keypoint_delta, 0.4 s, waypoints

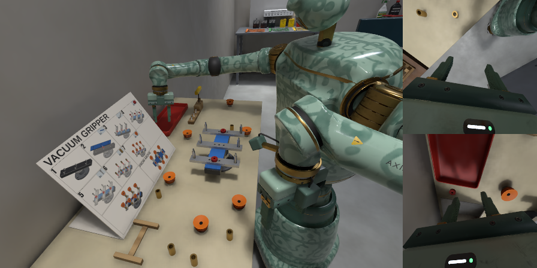R -212 472 852, -7 98 -19, 98 10 15, 49. L 140 384 268, 0 100 1, 93 0 38, 74. Base. Camera 566, -4 55 83, 100 7 0

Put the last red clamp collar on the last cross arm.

R449510481499505527494492462 B500500500
